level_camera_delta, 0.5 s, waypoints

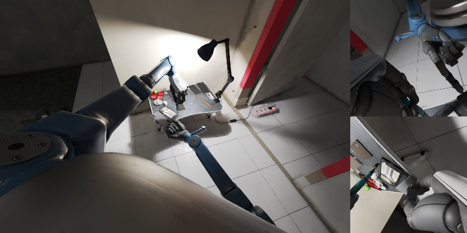R -45 751 624, -62 -38 69, -25 93 28, 0, tips 46 111 135, 41 156 173, 7 57 91, -14 54 83, -31 53 78. L 14 731 763, 0 100 -8, -66 6 75, 2, tips 21 -56 176, 34 -79 177, 9 -80 177, -14 -61 79, -32 -60 72. Camera 1115, 0 76 65, 100 0 0

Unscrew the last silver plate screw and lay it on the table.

R500500500t500501500i500500500m500500500r500500500l500500500 L500497501500500500498t501488496i498507498m500505498r500500500l501500500
